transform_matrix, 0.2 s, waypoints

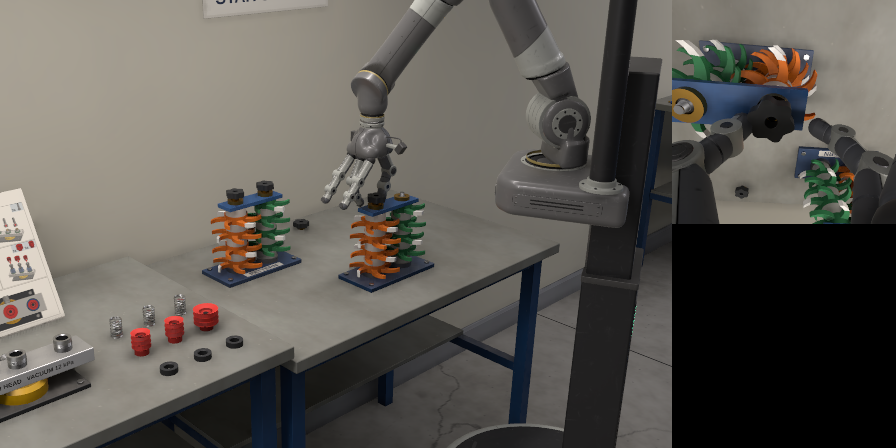R 488 53 227, 0 0 -100, 40 92 0, 56, tips 0 -43 177, 30 125 157, 0 36 178, -30 125 157. Base. Camera -155 1955 903, 34 -87 -35, -93 -36 1
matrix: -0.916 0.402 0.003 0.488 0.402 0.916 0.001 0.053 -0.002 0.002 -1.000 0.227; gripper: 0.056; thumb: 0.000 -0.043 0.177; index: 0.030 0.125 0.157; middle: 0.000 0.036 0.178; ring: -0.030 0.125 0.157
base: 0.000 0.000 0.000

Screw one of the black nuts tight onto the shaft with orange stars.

matrix: -0.930 0.368 0.003 0.480 0.368 0.930 0.001 0.052 -0.002 0.002 -1.000 0.226; gripper: 0.039; thumb: 0.000 -0.037 0.176
base: 0.000 0.000 -0.001
